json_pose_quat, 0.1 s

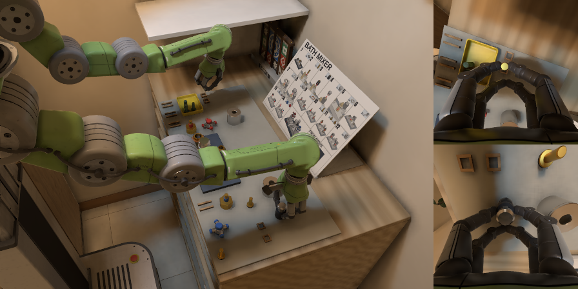R 657 -216 38, 0 0 -100, 0 100 0, 24, tips 18 -20 146, 18 20 146, -18 5 142, -18 -6 142. L 597 369 97, -9 33 -94, 95 30 1, 8, tips 19 10 146, 18 -14 146, -18 -4 146, -18 6 146. Base. Camera 280 -682 896, 22 66 -72, 95 -32 0
{"right": {"position": [0.657, -0.216, 0.038], "rotation": [0.001, 0.001, -1.000, -0.002], "gripper": 0.024, "thumb": [0.018, -0.020, 0.146], "index": [0.018, 0.020, 0.146], "middle": [-0.018, 0.005, 0.142], "ring": [-0.018, -0.006, 0.142]}, "left": {"position": [0.597, 0.369, 0.097], "rotation": [0.137, -0.582, -0.794, -0.106], "gripper": 0.008, "thumb": [0.019, 0.010, 0.146], "index": [0.018, -0.014, 0.146], "middle": [-0.018, -0.004, 0.146], "ring": [-0.018, 0.006, 0.146]}, "base": [0.000, 0.000, 0.000]}

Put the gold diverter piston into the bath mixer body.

{"right": {"position": [0.658, -0.216, 0.037], "rotation": [0.000, 0.000, -1.000, -0.002], "gripper": 0.009, "thumb": [0.018, -0.003, 0.139], "index": [0.018, -0.005, 0.136], "middle": [-0.018, -0.004, 0.137], "ring": [-0.018, 0.004, 0.137]}, "left": {"position": [0.592, 0.327, 0.117], "rotation": [0.144, -0.558, -0.811, -0.100], "gripper": 0.000, "thumb": [0.019, -0.003, 0.140], "index": [0.018, 0.004, 0.137], "middle": [-0.018, 0.015, 0.135], "ring": [-0.018, -0.012, 0.136]}}
